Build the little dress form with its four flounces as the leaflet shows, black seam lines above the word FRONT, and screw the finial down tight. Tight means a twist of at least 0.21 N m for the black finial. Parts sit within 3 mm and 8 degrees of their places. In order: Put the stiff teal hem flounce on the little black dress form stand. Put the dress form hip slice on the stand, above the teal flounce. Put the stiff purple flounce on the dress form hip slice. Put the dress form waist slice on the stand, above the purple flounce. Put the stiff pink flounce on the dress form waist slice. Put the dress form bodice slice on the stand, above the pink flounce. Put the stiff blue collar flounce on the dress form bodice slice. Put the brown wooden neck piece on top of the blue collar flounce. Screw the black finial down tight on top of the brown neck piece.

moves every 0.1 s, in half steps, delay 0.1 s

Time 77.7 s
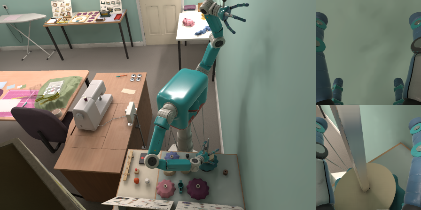C544 R558846471561537570533569435126t500427623i572500623m500597607r402500607e455807434 L597631538573513433444454431126t500573623i573500623m500427623r427500623e582689595

Rm500501499
R498492498m500501499
R489472491
R478448478
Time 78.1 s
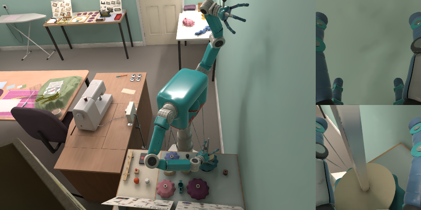C544 R558846471561537570533569435126t500427623i572500623m500597607r402500607e455807434 L597631538573513433444454431126t500573623i573500623m500427623r427500623e582689595

R459440459
R444444442
R436456429500504500500
R440474422498508500500
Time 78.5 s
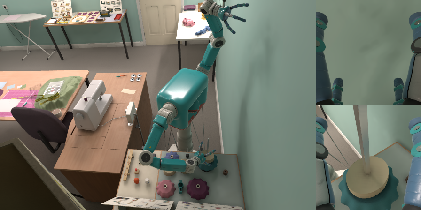C544 R550835463561537570533569435126t500427623i572500623m500596608r402500607e447796433 L597631538573513433444454431126t500573623i573500623m500427623r427500623e582689595

R450506420494516502500
R462536417492524505500e468504522
R468554418492528507500
R472562420492530507500
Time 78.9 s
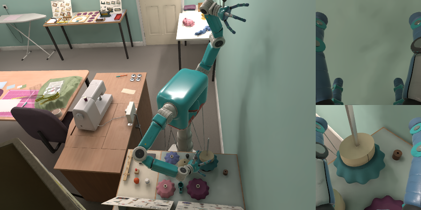C544 R538838443570541559521566428126t500427623i572500623m500596608r402500607e438791437 L597631538573513433444454431126t500573623i573500623m500427623r427500623e582689595

R474562422490532507500
R474564424490530507500
R477566438492524507500
R484564453496518504500
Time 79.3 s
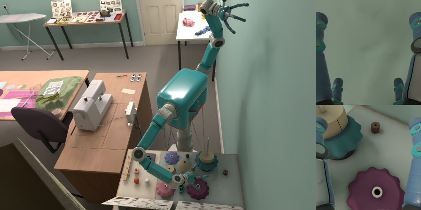C544 R533852426578548540501562422126t500427623i572500623m500596608r402500607e436796441 L597631538573513433444454431126t500573623i573500623m500427623r427500623e582689595

R492546475498512502500
R497526492
R500510500
hold
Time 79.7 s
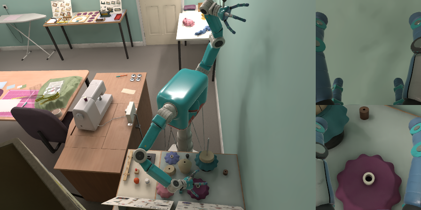C544 R531862421580549534495561421126t500427623i572500623m500596608r402500607e437802443 L597631538573513433444454431126t500573623i573500623m500427623r427500623e582689595

hold
hold
Rm500490508r508500506
Rm500488509r512500510
Rm500487509r513500509
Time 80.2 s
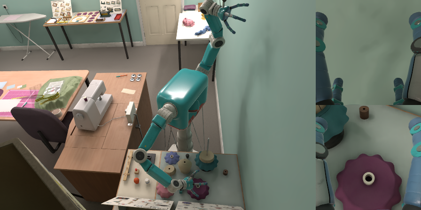C544 R531862421580550534495561421126t500427623i572500623m500595609r404500608e437802443 L597631538573513433444454431126t500573623i573500623m500427623r427500623e582689595

Rm500487508r513500508
Rm500486507r514500508
Rm500486507r514500507
Rm500486506r514500506
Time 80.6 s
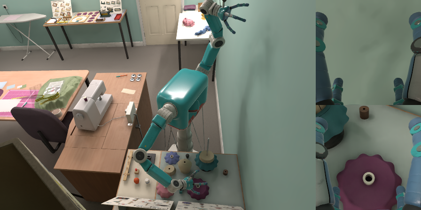C544 R531862421580550534495561421126t500427623i572500623m500579620r420500619e437802443 L597631538573513433444454431126t500573623i573500623m500427623r427500623e582689595

Rm500485505r515500505
Rm500485504r515500504
Rm500485503r515500503
Rm500485502r515500502
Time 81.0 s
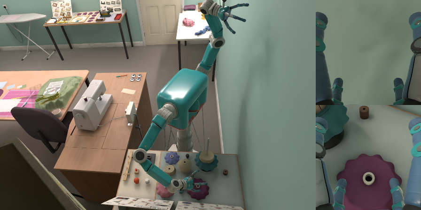C544 R531862421580550534495561421118t500427623i572500623m500559627r439500627e437802443 L597631538573513433444454431126t500573623i573500623m500427623r427500623e582689595

Rm500488501r513500501
Rm500491500r511500500
Rm500493500r509500500
Rm500495499r507500499
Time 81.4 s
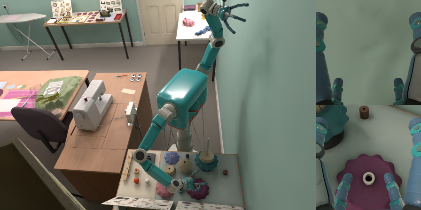C544 R531862421580550534495561421106t500427623i572500623m500546628r453500628e437802443 L597631538573513433444454431126t500573623i573500623m500427623r427500623e582689595

Rm500495499r506500499
Rr505500499
R500500502m500496498r504500498
R502514502m500496498r504500498
R506532502500500502500m500496498r504500498
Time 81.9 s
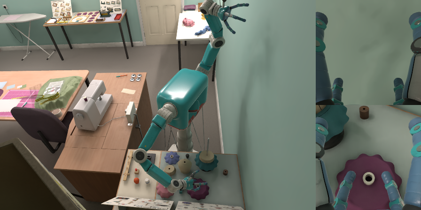C544 R531862421580550534495561421099t500427623i572500623m500540627r461500627e437803443 L597631538573513433444454431126t500573623i573500623m500427623r427500623e582689595

R508540501m500496498r504500498
R506538500m500495498r504500498
R502532502
R500526502
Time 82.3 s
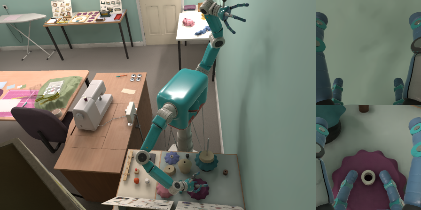C544 R533870421580550534495561421093t500427623i572500623m500534624r467500624e441808444 L597631538573513433444454431126t500573623i573500623m500427623r427500623e582689595

R500516500
R500510500
hold
Rm500502500r498500501
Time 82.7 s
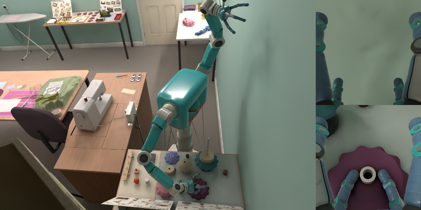C544 R533874421580550534495561421090t500427623i572500623m500530623r470500623e443811444 L597631539573513433444454431126t500573623i573500623m500427623r427500623e582689595

Rm500504500r497500501
Rm500505500r495500501
Rm500496500r505500501
Rm500494501r506500501
hold
Rm501498502r502499501
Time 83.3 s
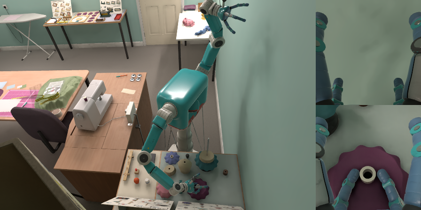C544 R533875421579551533494561421087t500427623i572500623m500527623r473500624e443811444 L597631539573513433444454431126t500573623i573500623m500427623r427500623e582689595

Rm502501502r499498502
Rm502501502r499498502
Rm503501501r499497501
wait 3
Rm500492500r508500500
Rm500494501r507500501
